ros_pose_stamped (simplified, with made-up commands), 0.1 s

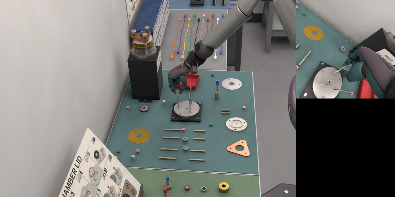R 608 -50 120, 0 0 -100, 100 1 0, 0, tips 16 36 124, 16 58 125, 7 45 63, -10 43 56, -22 42 51. Base. Camera 308 1378 1180, 23 -77 -60, -97 -23 -8
pose: {position: {x: 0.6076, y: -0.0505, z: 0.1196}, orientation: {x: 0.705, y: 0.709, z: 0.001, w: 0.000}}
gripper: {position: 0.0004}
thumb: {thumb_x: 0.0158, thumb_y: 0.0358, thumb_z: 0.1241}
index: {index_x: 0.0159, index_y: 0.0575, index_z: 0.1252}
middle: {middle_x: 0.0065, middle_y: 0.0450, middle_z: 0.0631}
ring: {ring_x: -0.0103, ring_y: 0.0426, ring_z: 0.0557}
little: {little_x: -0.0218, little_y: 0.0415, little_z: 0.0511}
base: {forward: 0.0000, left: 0.0000, turn_left: 0.000}

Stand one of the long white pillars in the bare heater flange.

pose: {position: {x: 0.6076, y: -0.0503, z: 0.1138}, orientation: {x: 0.705, y: 0.709, z: 0.001, w: 0.001}}
gripper: {position: 0.0000}
thumb: {thumb_x: 0.0179, thumb_y: 0.0494, thumb_z: 0.1198}
index: {index_x: 0.0181, index_y: 0.0437, index_z: 0.1202}
middle: {middle_x: 0.0065, middle_y: 0.0449, middle_z: 0.0630}
ring: {ring_x: -0.0104, ring_y: 0.0429, ring_z: 0.0552}
little: {little_x: -0.0213, little_y: 0.0411, little_z: 0.0515}
base: {forward: -0.0001, left: 0.0000, turn_left: 0.000}
